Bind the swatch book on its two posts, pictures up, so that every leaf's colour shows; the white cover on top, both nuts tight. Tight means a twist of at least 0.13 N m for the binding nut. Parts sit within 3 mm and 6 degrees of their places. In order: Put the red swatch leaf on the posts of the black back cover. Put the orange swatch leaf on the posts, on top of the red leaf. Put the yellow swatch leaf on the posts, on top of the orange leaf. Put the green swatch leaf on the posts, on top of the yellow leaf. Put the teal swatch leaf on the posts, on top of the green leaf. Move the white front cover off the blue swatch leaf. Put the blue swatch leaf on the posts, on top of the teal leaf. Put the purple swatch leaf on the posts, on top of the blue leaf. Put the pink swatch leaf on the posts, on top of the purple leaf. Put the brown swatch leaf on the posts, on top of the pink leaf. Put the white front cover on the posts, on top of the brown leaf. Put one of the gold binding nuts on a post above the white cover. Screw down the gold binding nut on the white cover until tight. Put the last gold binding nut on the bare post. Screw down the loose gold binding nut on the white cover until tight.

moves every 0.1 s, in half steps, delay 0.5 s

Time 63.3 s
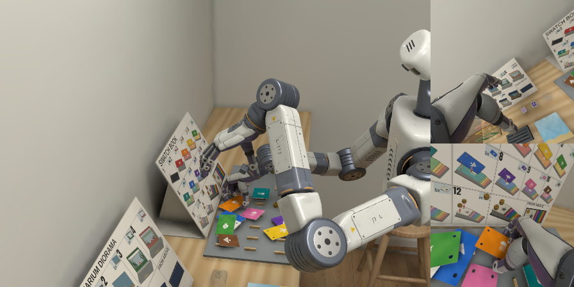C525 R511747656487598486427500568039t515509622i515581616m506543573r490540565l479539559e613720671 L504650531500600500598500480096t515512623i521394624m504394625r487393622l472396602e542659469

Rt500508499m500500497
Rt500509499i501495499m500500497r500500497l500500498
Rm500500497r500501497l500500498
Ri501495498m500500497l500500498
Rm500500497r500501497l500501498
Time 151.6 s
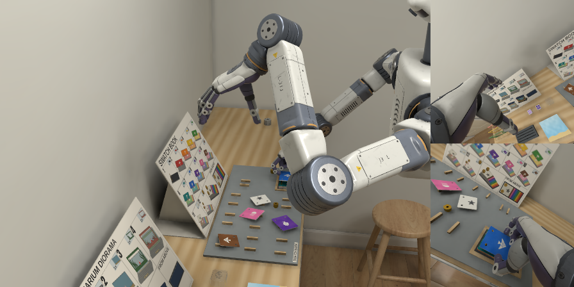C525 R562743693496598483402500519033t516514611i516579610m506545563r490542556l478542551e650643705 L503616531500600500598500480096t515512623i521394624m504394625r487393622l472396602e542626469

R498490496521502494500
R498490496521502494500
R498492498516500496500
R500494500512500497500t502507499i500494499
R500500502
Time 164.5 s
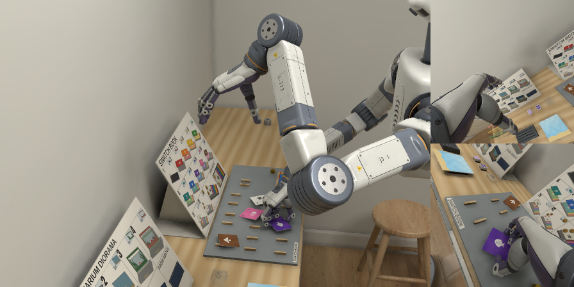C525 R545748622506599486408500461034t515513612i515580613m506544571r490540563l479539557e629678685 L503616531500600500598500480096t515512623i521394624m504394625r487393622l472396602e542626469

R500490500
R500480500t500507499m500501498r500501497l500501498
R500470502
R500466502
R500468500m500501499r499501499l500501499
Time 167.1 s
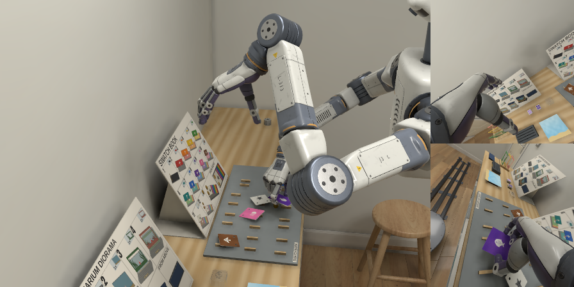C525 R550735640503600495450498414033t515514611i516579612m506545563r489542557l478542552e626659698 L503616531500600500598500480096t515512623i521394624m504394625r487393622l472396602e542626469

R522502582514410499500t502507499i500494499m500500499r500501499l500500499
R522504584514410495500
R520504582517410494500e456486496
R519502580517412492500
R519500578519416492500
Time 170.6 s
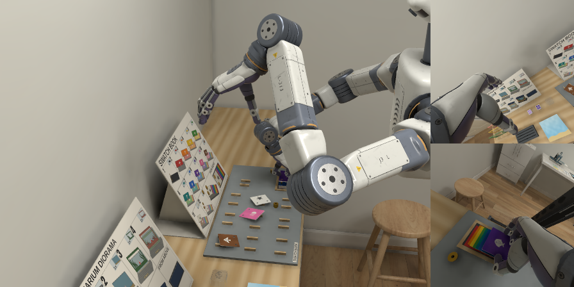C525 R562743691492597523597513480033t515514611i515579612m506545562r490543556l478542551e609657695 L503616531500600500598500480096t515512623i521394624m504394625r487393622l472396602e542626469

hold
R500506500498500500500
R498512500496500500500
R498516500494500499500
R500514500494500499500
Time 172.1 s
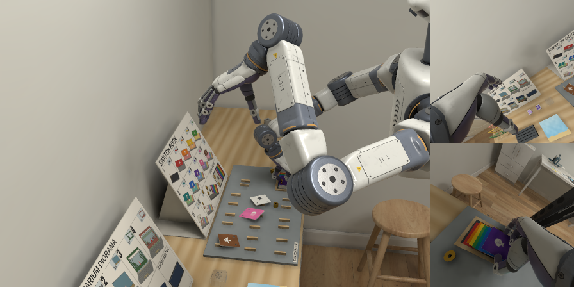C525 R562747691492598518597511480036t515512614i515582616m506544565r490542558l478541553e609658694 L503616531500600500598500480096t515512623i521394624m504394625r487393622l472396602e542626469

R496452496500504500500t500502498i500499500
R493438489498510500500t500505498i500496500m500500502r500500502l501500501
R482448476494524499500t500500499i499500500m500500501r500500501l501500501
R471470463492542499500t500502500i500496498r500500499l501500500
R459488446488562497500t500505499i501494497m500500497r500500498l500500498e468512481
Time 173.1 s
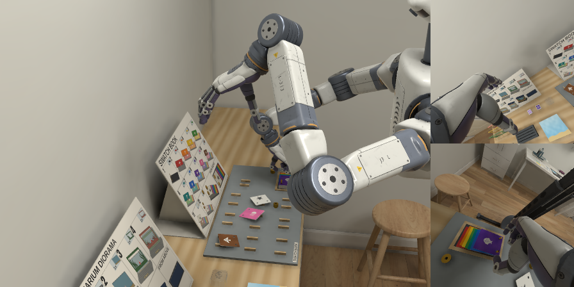C525 R557735684498599515588509454032t516514615i515579615m506543573r490540565l479539559e607656695 L503616531500600500598500480096t515512623i521394624m504394625r487393622l472396602e542626469

R445504425497588486500t500498498i500502499m500500501
R443504424499586484500
R445502427501586484500e501516490
R446500429504582482500e501510492
R452502437504572482500e499508492
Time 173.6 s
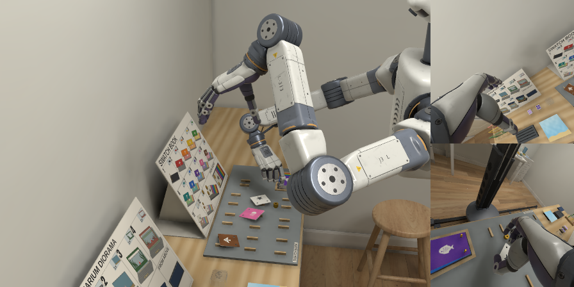C525 R544735665512599503535499406034t515513613i515580613m506543574r490540566l479539559e601662688 L503616531500600500598500480096t515512623i521394624m504394625r487393622l472396602e542626469

R457504444505562484500
R466508457505550486500
R475512466505538490500
R484518476505524494500
R491522485502514496500
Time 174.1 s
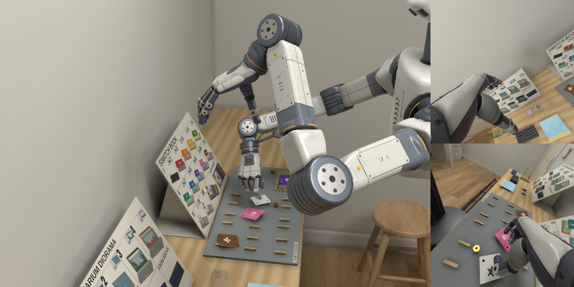C525 R531735647526596491466501406036t515512612i515582613m506543574r490540566l479539559e600666685 L503616531500600500598500480096t515512623i521394624m504394625r487393622l472396602e542626469

R497518494
R498512500
hold
R500502500
hold
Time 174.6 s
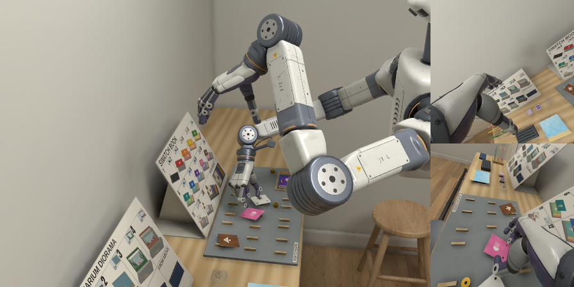C525 R525738639531594486441508420036t515512612i515582613m506543574r490540566l479539559e598668682 L503616531500600500598500480096t515512623i521394624m504394625r487393622l472396602e542626469

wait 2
R498510500
R496522500
R496530498
R498532500
R500528498
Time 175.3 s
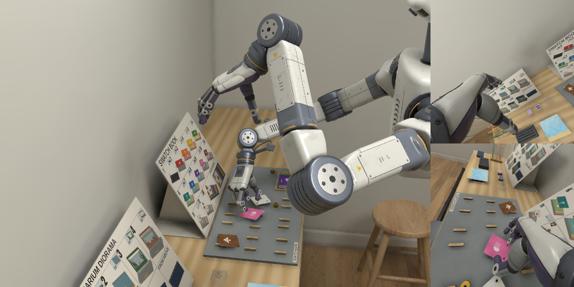C525 R525740639531594486440508420036t515512612i515582613m506543574r490540566l479539559e598669681 L503616531500600500598500480096t515512623i521394624m504394625r487393622l472396602e542626469

R504526500
R504518500
R504512500
hold
hold
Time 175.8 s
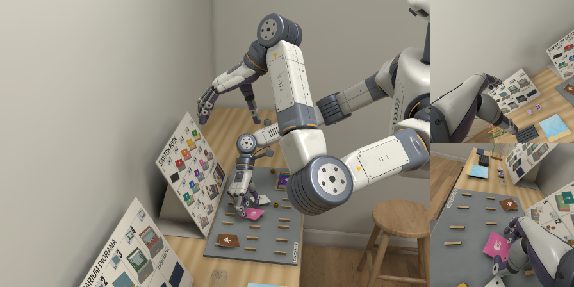C525 R525746638531594486440508420036t515512612i515582613m506543574r490540566l479539559e596671678 L503616531500600500598500480096t515512623i521394624m504394625r487393622l472396602e542626469

Rt500504495i500496494
Rt500503500i500497500
Rt500503496i500497495
Rt500502501i500498501
Rt500505500i501495499m500500498r500500498l500500498
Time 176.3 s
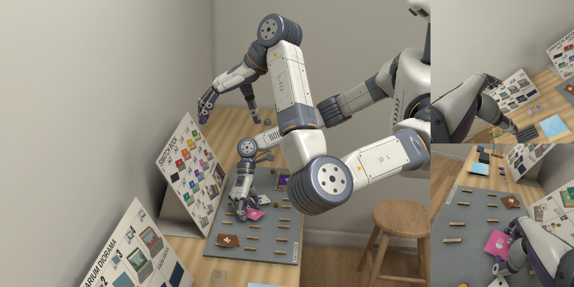C525 R525749638531594486440508420036t515512612i515582613m506543574r490540566l479539559e597672677 L503616531500600500598500480096t515512623i521394624m504394625r487393622l472396602e542626469

Rt500507501i501493501m500500497r500500497l501500497
Rm500500497
Rt501508499i501494499m500500497r500500497l501501497
Rt501508498m500500497r500500497
Rm500500497l500500498
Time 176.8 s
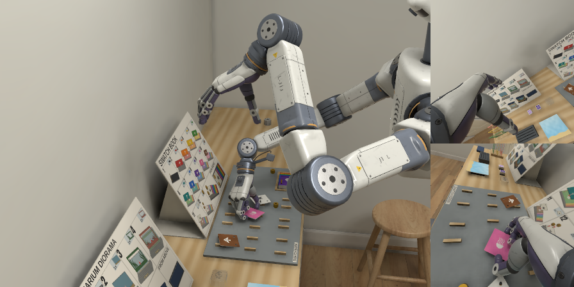C525 R525749638531594486440508420033t515513610i515580610m506543574r490540566l479539559e597672677 L503616531500600500598500480096t515512623i521394624m504394625r487393622l472396602e542626469

Rm500500497r500500497l500500498
hold
R500496500m500500497r500501497l500501498
R500488500
R500478500m500500497l500501498
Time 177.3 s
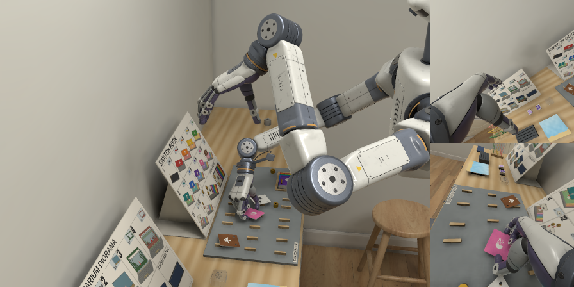C525 R525749638531594486440508420033t515514611i516579611m506544569r490540561l479540555e597672677 L503616531500600500598500480096t515512623i521394624m504394625r487393622l472396602e542626469

R498470500m500501498r499501499
R498466500
R500470502
R502476500500500498500m500501499r500501499l500501500
R502484500
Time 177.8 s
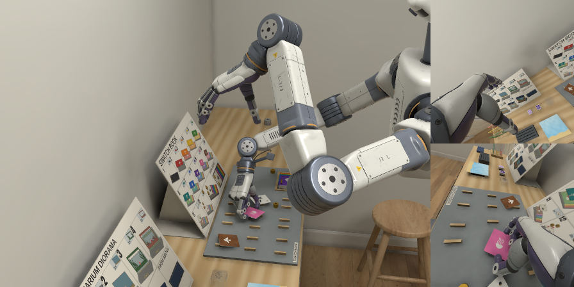C525 R525747638531594486440508420033t515514611i516579611m506544565r490541558l479541552e597672678 L503616531500600500598500480096t515512623i521394624m504394625r487393622l472396602e542626469

hold
hold
R500498500
hold
hold
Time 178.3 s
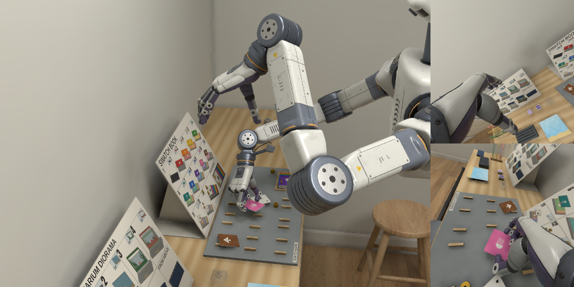C525 R525740638531594487440509420033t515514611i516579611m506545563r490542556l478542551e598669681 L503616531500600500598500480096t515512623i521394624m504394625r487393622l472396602e542626469

R502490502500498502500
R503480506500494502500e503486512
R512476517499480508500e504482518
R525480532499462512500
R538488550499444516500
R545494560498430518500
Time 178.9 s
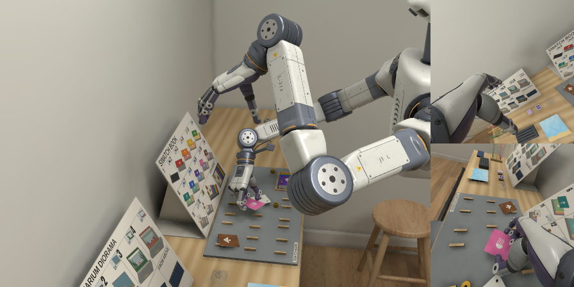C525 R525739639531594487441508420033t515514611i516579611m506545563r490542556l478542551e598669681 L503616531500600500598500480096t515512623i521394624m504394625r487393622l472396602e542626469

R550498569500420518500
R551500573502416516500
R553502573507414513500
R555502573509414509500
R559500574512412505500e504472518
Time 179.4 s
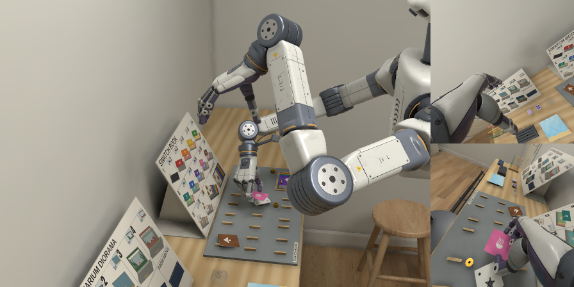C525 R532735648524597496471503404033t515514611i516579611m506545563r490542556l478542551e600665685 L503616531500600500598500480096t515512623i521394624m504394625r487393622l472396602e542626469

R560500572514414501500e510472521
R558498572518416500500e514472523
R558500572520416498500e520476524
R552498567520422496500e520476522
R547500561519430492500e518480518
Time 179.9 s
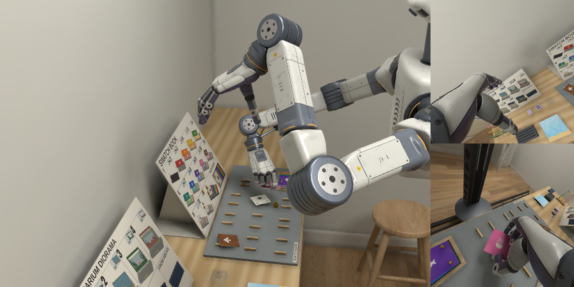C525 R545735667510599513542508410033t515514611i516579611m506545563r490542556l478542551e601661689 L503616531500600500598500480096t515512623i521394624m504394625r487393622l472396602e542626469

R538502550517444492500
R531504539515456493500
R522510526511470495500
R515516515508482497500
R507522507504492498500
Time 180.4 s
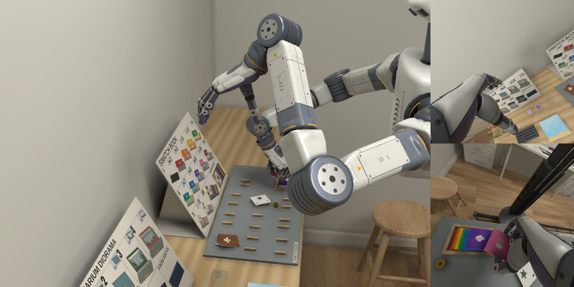C525 R557735684496595530589517458033t515514611i516579611m506545563r490542556l478542551e606654695 L503616531500600500598500480096t515512623i521394624m504394625r487393622l472396602e542626469

R502522502
R500518502
R498512500t502507498i500494499r500501499
R500506500
hold
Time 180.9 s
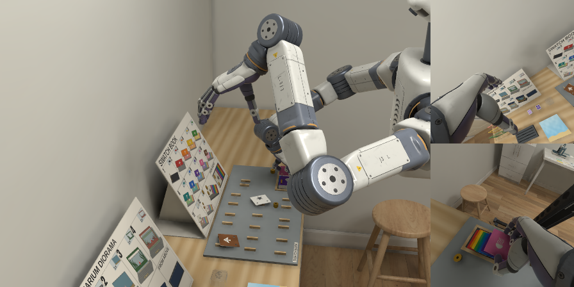C525 R562738691492593537597516482033t515514611i516579611m506545563r490542556l478542551e608654696 L503616531500600500598500480096t515512623i521394624m504394625r487393622l472396602e542626469

hold
R500500500
hold
hold
R498502500502496500500
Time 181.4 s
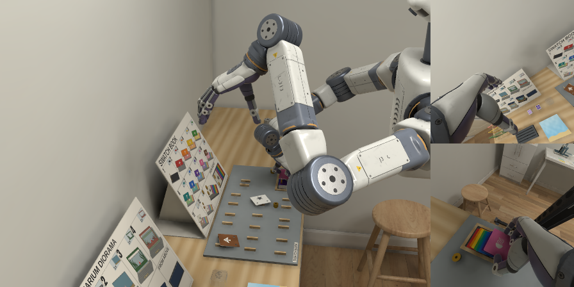C525 R562740691492593537597516482034t517514610i515579611m506545563r490543556l478542551e607655695 L503616531500600500598500480096t515512623i521394624m504394625r487393622l472396602e542626469

R498504500504494498500
R498506500504494498500
R498508500
R500508500502498500500t499508499
hold
R500504500
hold
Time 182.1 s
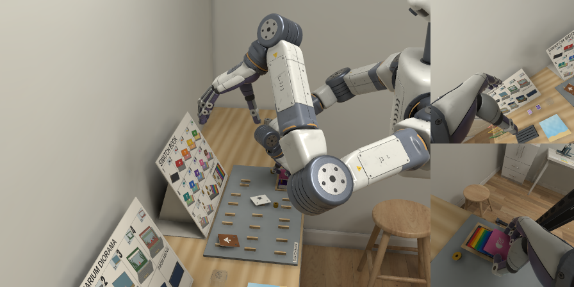C525 R561741691491592538598516485034t517513610i515579611m506545563r490543556l478542551e607656695 L503616531500600500598500480096t515512623i521394624m504394625r487393622l472396602e542626469

R498502500
R498502500
R500502500
R502502500
R502504500
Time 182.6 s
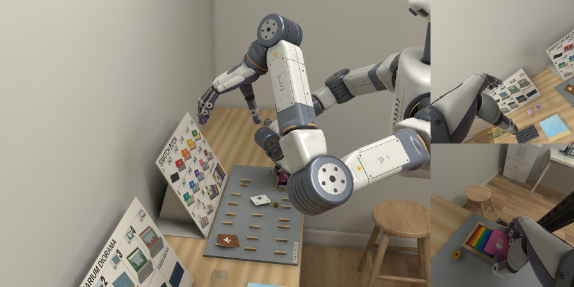C525 R561742691491592539598516486034t515514611i515579611m506545563r490543556l478542551e606656694 L503616531500600500598500480096t515512623i521394624m504394625r487393622l472396602e542626469

R500504500
R500504500
R500504500
hold
hold
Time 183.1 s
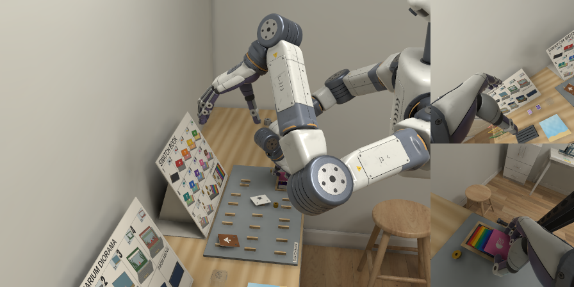C525 R561743691491592539598516486034t515514611i515579611m506545563r490543556l478542551e606657694 L503616531500600500598500480096t515512623i521394624m504394625r487393622l472396602e542626469

hold
R498506500496502500500
R498514500494502501500
R500516500494502501500
R500510502494500501500t500505499i500496500
R500508502t500501500i500499501
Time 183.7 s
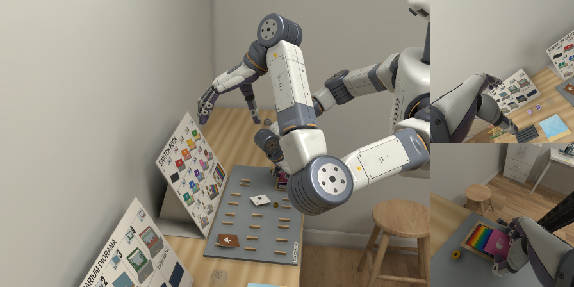C525 R561744691491592539598516486034t515514611i515579611m506545563r490543556l478542551e606657694 L503616531500600500598500480096t515512623i521394624m504394625r487393622l472396602e542626469

Rt500499502i499502503
Rt500496506i500505508m500500501r500500501
Rt500496507i500504508
Ri500505506m500499502r500499501l500499501
Rt500498502m500500502r500499502l501499502
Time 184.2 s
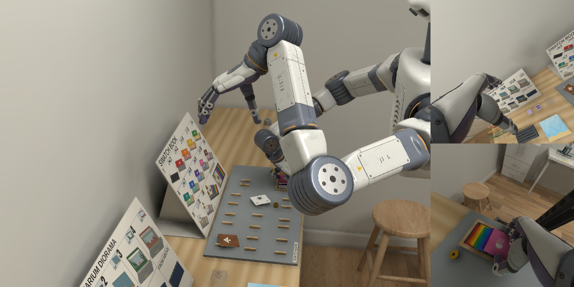C525 R561745691491593535598516484033t515514611i516578610m506545563r490543556l478542551e606657693 L504616531500600500598500480096t515512623i521394624m504394625r487393622l472396602e542626469

Rm500500502
R500500500m500500502
R500492500
R500480498t500502496i500499494m500499510r499498508l502498507
R496458496500502502500t500503498i500499500m500499509l502498506
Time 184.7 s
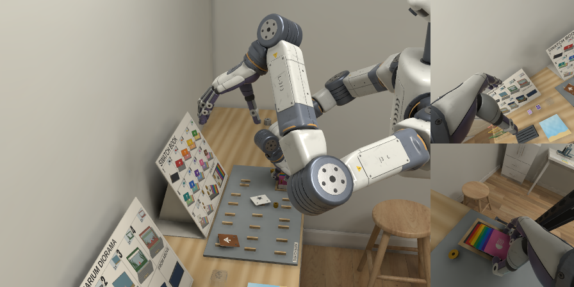C525 R561746691490593534598516484040t515509618i516583618m506545564r491542557l477541552e606658693 L503616531500600500598500480096t515512623i521394624m504394625r487393622l472396602e542626469

R493444487500506502500t500505499i500496500m500499505r500499505l501499504
R481450472496512504500t500501498i499500500m500500501r500500502l500500501
R466468453493520505500t500502499i500496497r500501500
R450488429489528507500t500504499i501495497m500500497r500501498l500501498
R440498412489534509500t499499498i500501497m500500501r500500501l500500501
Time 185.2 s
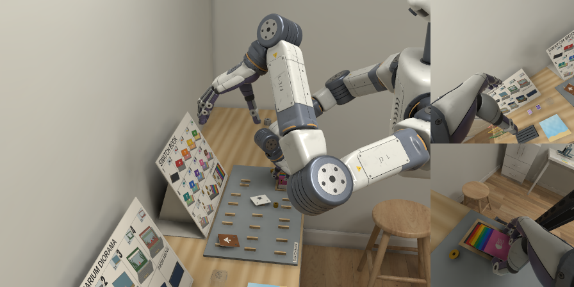C525 R561744691490593534598516484038t516510616i516583616m506544571r490540562l479539557e607656695 L503616531500600500598500480096t515512623i521394624m504394625r487393622l472396602e542626469

R433500399487538511500t500499499i500502500m500500501r500500501l500500501e451522463
R432500393487540511500t500502499i500499500m500500499r500500499l501500500e451518461
R431500395487542511500t500498498i500502499m500500501r500500501l501500500e454522458
R431502395485542511500m500500501r500500501e456526452
R431502395485542511500t500497499l500500501e460524452
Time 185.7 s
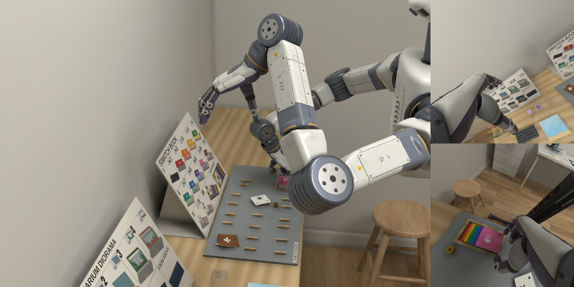C525 R554735680491595531593519469031t516515615i516578614m506544572r490541564l478540558e602657692 L503616531500600500598500480096t515512623i521394624m504394625r487393622l472396602e542626469

R433500397485540509500
R433500397487540509500
R431500395487542507500
R430502393487542507500
R431502397485542507500
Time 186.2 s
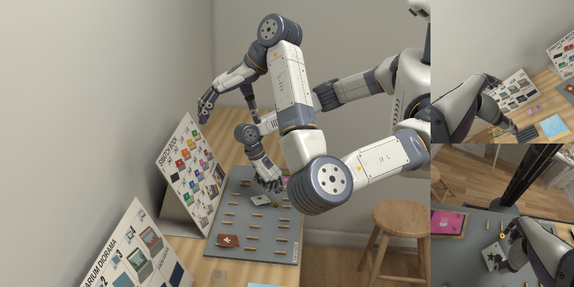C525 R537735654492597523574521436035t515512612i515582613m506543574r490540566l479539559e591662681 L503616531500600500598500480096t515512623i521394624m504394625r487393622l472396602e542625469

R433498401487540507500
R437496404487538505500
R446496415490534503500
R455500427492530503500
R463506446494522503500e483500466
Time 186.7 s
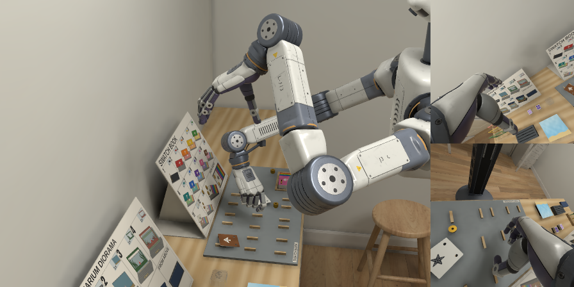C525 R520736627494599515546516413036t515512612i515582612m506543574r490541566l479539560e581667666 L503616531500600500598500480096t515512623i521394624m504394625r487393622l472396602e542626469

R471510461496516504500
R482516476496510502500
R491518487498506502500
R496516496
R500510500
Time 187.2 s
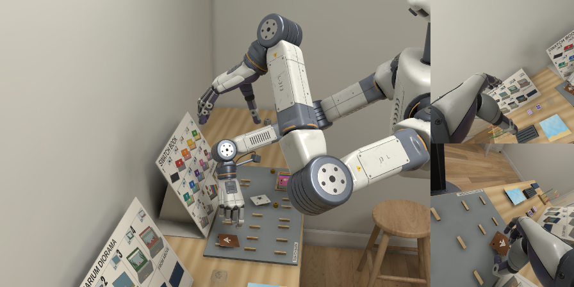C525 R507735606495600508518508402036t515512612i515582612m506543574r490541566l479539560e574669653 L503616531500600500598500480096t515512623i521394624m504394625r487393622l472396602e542626469

R502506500
hold
hold
R502510500
R502522500500500498500
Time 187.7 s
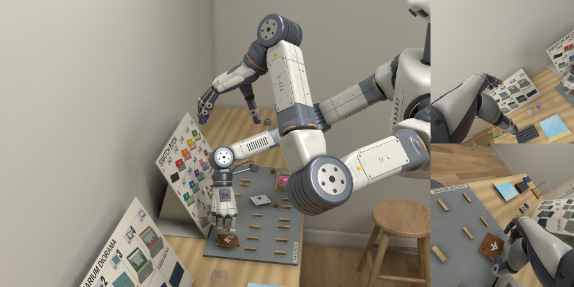C525 R504739601494600506511507401036t515512612i515582612m506543574r490541566l479539560e573670649 L503616531500600500598500480096t515512623i521394624m504394625r487393622l472396602e542626469

R502532500
R500532500
R500530502
R498524500
R498518500
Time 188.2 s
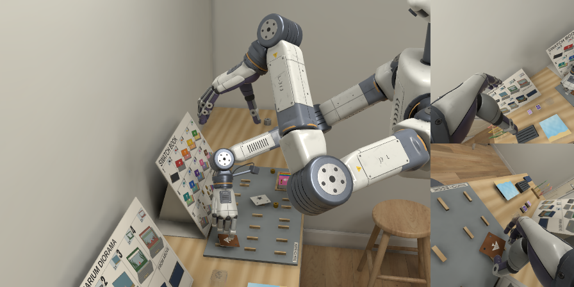C525 R504741601494600506511507401036t515512612i515582612m506543574r490541566l479539560e573671648 L503616531500600500598500480096t515512623i521394624m504394625r487393622l472396602e542626469

R498512500
hold
hold
hold
Rt500502500i500498500
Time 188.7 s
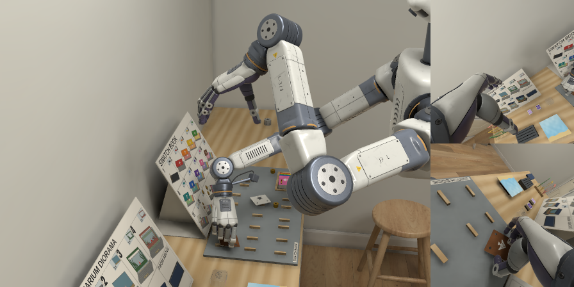C525 R504748601495600506511507401036t515512612i515582612m506543574r490541566l479539560e573672644 L503616531500600500598500480096t515512623i521394624m504394625r487393622l472396602e542626469

Rt500505499i500495499m500500499r500500499l500500499
Rt500502500i500498500m499500500
Rt500504499i500496499m500500499
Ri500496500m500500497r500500497l500500498
R500502500t500505499i500495499l501500497
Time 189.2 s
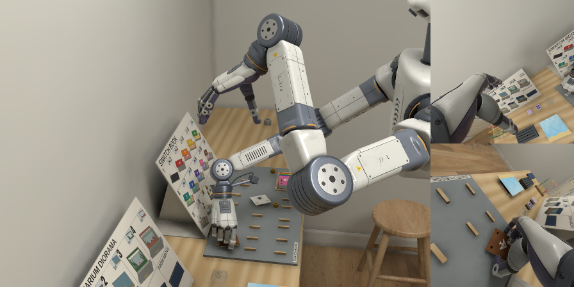C525 R504749601495600506511507401036t515512612i515582612m506543574r490541566l479539560e572672643 L503616531500600500598500480096t515512623i521394624m504394625r487393622l472396602e542626469

Rt501506499i501495499m500500497r500500497
Ri501494498m500500497r500500497l501501498
Rt500507499m500500497l500500498
Rm500500497r500500497l500500498
Rt500508499m500500497l500500498
R500500500m500500497r500501497l500501498
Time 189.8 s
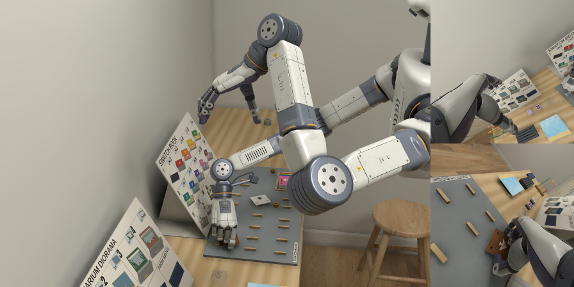C525 R504749601495600506511507401033t515513611i515579612m506544571r490540563l479539557e572672643 L503616531500600500598500480096t515512623i521394624m504394625r487393622l472396602e542626469

R500494500
R500484500m500500497r500501498l500501498
R500474500
R500466500t500503499i500497499m500501498r499501498
R500466500t500501499l500501499
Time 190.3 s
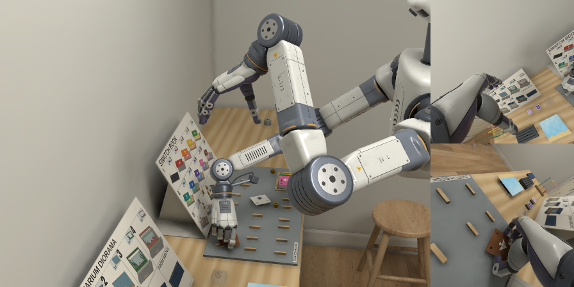C525 R504749601495600506511507401032t515514611i515578611m506544567r490540559l479540554e572672643 L503616531500600500598500480096t515512623i521394624m504394625r487393622l472396602e542626469

R498470500t501495497i500504497m500500511r500499509l501498508
R498480500i500505498
R500488502
R500496500r500500502l500500502
Rr500500501
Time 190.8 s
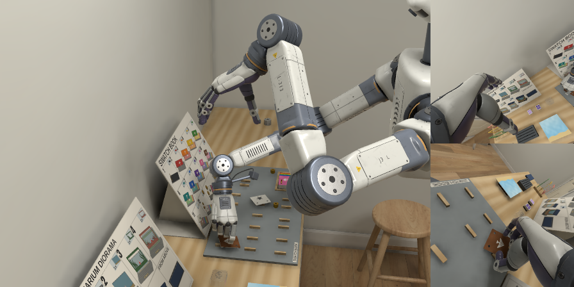C525 R504743601495600506511507401022t515521610i516573610m506544563r490542557l478541551e573671647 L503616531500600500598500480096t515512623i521394624m504394625r487393622l472396602e542626469

hold
R500500500
hold
R502506498502498498500t499496504i499504505
R504516496504498498500
